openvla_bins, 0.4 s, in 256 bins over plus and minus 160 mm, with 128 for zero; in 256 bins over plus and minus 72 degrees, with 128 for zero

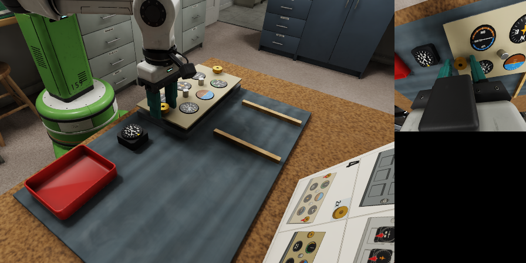R -82 -59 602, -4 75 66, 59 -51 62, 45. Camera 421, 4 -75 -66

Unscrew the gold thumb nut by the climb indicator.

128 128 128 125 190 182 121
